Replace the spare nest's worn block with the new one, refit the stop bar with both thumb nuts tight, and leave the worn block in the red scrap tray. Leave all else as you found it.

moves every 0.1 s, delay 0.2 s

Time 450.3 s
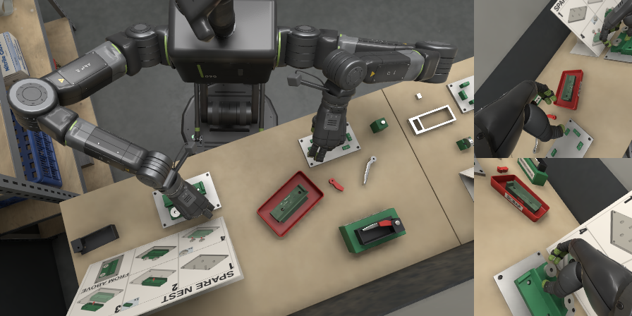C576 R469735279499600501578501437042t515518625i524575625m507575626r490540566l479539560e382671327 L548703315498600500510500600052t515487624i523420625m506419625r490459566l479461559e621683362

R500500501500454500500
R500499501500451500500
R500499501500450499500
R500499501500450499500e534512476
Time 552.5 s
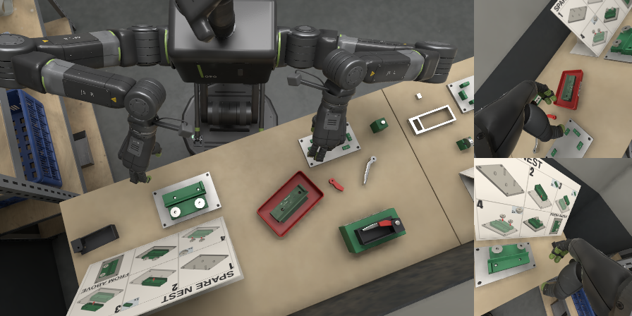C576 R442702300500600501455501411051t515513624i524580626m507580626r490540566l479539559e377654346 L548703315498600500510500600052t515487624i523420625m506419625r490459566l479461559e621683362

hold
hold
hold
hold
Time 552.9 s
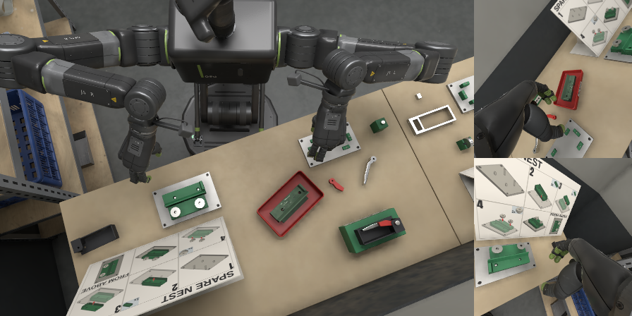C576 R442702300500600501455501411051t515513624i524580626m507580626r490540566l479539559e377654346 L548703315498600500510500600052t515487624i523420625m506419625r490459566l479461559e621683362

hold
hold
hold
hold
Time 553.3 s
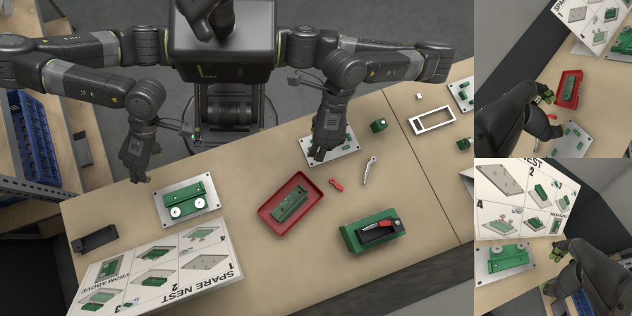C576 R442702300500600501455501411051t515513624i524580626m507580626r490540566l479539559e377654346 L548703315498600500510500600052t515487624i523420625m506419625r490459566l479461559e621683362

done
